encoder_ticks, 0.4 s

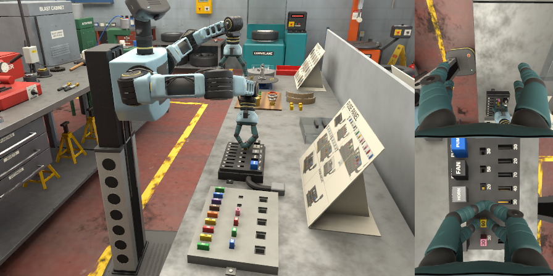R joints 96 10 -108 87 -87 98 81, 440 -77 930, -5 -42 -91, -99 11 0, 0, tips 19 -3 129, 19 6 131, -19 9 130, -19 -12 130. L joints 124 74 -99 116 -70 108 39, 380 310 1129, 0 0 -100, 99 -11 0, 112, tips 19 66 131, 19 -66 131, -19 -66 131, -19 66 131. Torso joints 705. Base. Camera 396 -1248 1473, -8 91 -40, 100 8 -1
3144,2167,814,3037,1064,3161,2968,0,19,-3,129,19,6,131,-19,9,130,-19,-12,130,3464,2888,927,3372,1251,3275,2487,112,19,66,131,19,-66,131,-19,-66,131,-19,66,131,705,0,0,2048

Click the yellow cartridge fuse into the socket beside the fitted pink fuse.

3145,2167,813,3037,1066,3164,2967,0,19,20,115,19,-35,96,-19,6,126,-19,-8,127,3465,2888,927,3371,1252,3276,2488,112,19,66,131,19,-66,131,-19,-66,131,-19,66,131,705,0,0,2048
